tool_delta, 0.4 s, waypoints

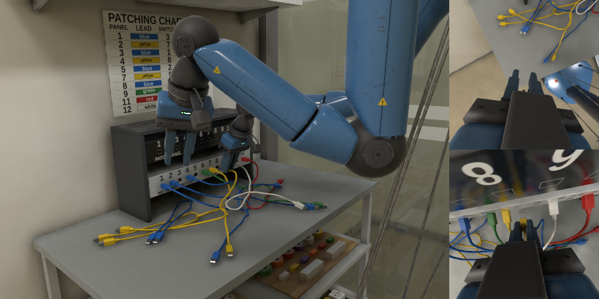R -4 332 1115, -31 90 30, 69 0 73, 14. L -96 174 665, -23 92 32, 96 17 20, 24. Base. Camera 437, -1 24 97, 100 4 0

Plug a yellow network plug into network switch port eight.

R504500501500500500486 L500501499500500500500 B500500500
